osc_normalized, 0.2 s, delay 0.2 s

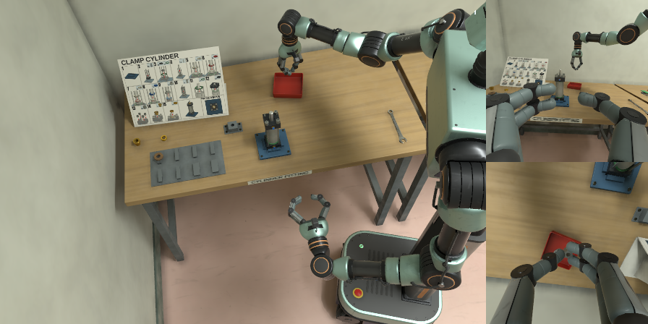R 562 -478 1055, -1 0 -100, 85 53 -1, 2, tips 0 -12 145, 12 7 146, -12 8 146. L 422 94 1080, 37 -92 11, -93 -37 0, 29, tips 0 24 129, 12 -23 131, -12 -23 131. Base. Camera 371 761 2317, 19 -52 -84, -97 -21 -9

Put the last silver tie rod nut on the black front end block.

[0.081, 0.156, 0.020, 0.001, 0.004, 0.072, 1.00, 0.000, 0.000, 0.000, 0.000, 0.000, 0.000, 0.000, -0.009, -0.003, 0.000, 0.000, 0.000, 0.000, 0.000, 0.000, 0.54, 0.000, 0.000, 0.000, 0.000, 0.000, 0.000, 0.000, 0.000, 0.000, 0.000, 0.000, 0.000]
